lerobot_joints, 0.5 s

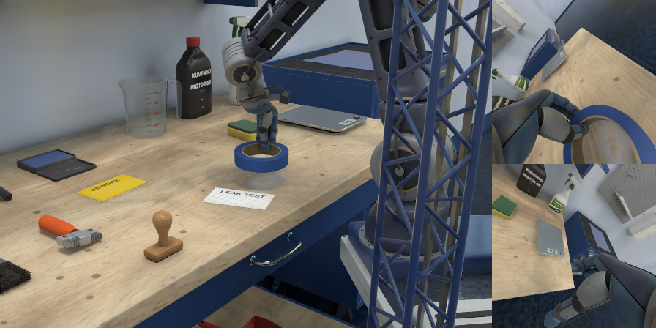R joints -25 -8 3 115 -24 42 41, 576 17 239, 0 0 -100, 100 0 0, 81, tips 13 -10 103, 18 89 104, 3 90 105, -11 90 102. L joints 51 9 -3 128 47 51 -115, 473 345 68, -7 -1 -100, -88 47 6, 11, tips 13 -25 104, 17 -50 105, 4 -47 105, -10 -44 102. Torso joints 483. Camera -725 538 469, 93 -11 -34, -12 -99 0
{"right_j1.pos": -24.6, "right_j2.pos": -8.0, "right_j3.pos": 2.5, "right_j4.pos": 114.9, "right_j5.pos": -23.8, "right_j6.pos": 41.8, "right_j7.pos": 40.6, "right_grip.pos": 100, "right_thumb_x.pos": 12.5, "right_thumb_y.pos": -10.3, "right_thumb_z.pos": 103.3, "right_index_x.pos": 17.8, "right_index_y.pos": 89.0, "right_index_z.pos": 104.3, "right_middle_x.pos": 3.3, "right_middle_y.pos": 89.6, "right_middle_z.pos": 105.3, "right_ring_x.pos": -10.6, "right_ring_y.pos": 89.9, "right_ring_z.pos": 102.2, "left_j1.pos": 51.1, "left_j2.pos": 9.3, "left_j3.pos": -3.3, "left_j4.pos": 128.3, "left_j5.pos": 46.7, "left_j6.pos": 50.7, "left_j7.pos": -114.8, "left_grip.pos": 14, "left_thumb_x.pos": 13.5, "left_thumb_y.pos": -25.1, "left_thumb_z.pos": 104.4, "left_index_x.pos": 17.1, "left_index_y.pos": -50.1, "left_index_z.pos": 105.0, "left_middle_x.pos": 3.7, "left_middle_y.pos": -47.3, "left_middle_z.pos": 105.3, "left_ring_x.pos": -10.3, "left_ring_y.pos": -44.1, "left_ring_z.pos": 101.9, "t1.pos": 482.8}

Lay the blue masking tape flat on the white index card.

{"right_j1.pos": -24.6, "right_j2.pos": -8.0, "right_j3.pos": 2.6, "right_j4.pos": 115.0, "right_j5.pos": -23.8, "right_j6.pos": 41.8, "right_j7.pos": 40.6, "right_grip.pos": 100, "right_thumb_x.pos": 12.5, "right_thumb_y.pos": -10.3, "right_thumb_z.pos": 103.3, "right_index_x.pos": 17.8, "right_index_y.pos": 89.0, "right_index_z.pos": 104.3, "right_middle_x.pos": 3.3, "right_middle_y.pos": 89.6, "right_middle_z.pos": 105.3, "right_ring_x.pos": -10.6, "right_ring_y.pos": 89.9, "right_ring_z.pos": 102.2, "left_j1.pos": 58.7, "left_j2.pos": 11.1, "left_j3.pos": -10.8, "left_j4.pos": 128.0, "left_j5.pos": 44.0, "left_j6.pos": 51.0, "left_j7.pos": -114.9, "left_grip.pos": 0, "left_thumb_x.pos": 14.0, "left_thumb_y.pos": -45.6, "left_thumb_z.pos": 96.8, "left_index_x.pos": 16.8, "left_index_y.pos": -39.0, "left_index_z.pos": 101.0, "left_middle_x.pos": 4.1, "left_middle_y.pos": -39.9, "left_middle_z.pos": 101.7, "left_ring_x.pos": -10.6, "left_ring_y.pos": -42.4, "left_ring_z.pos": 101.0, "t1.pos": 482.8}
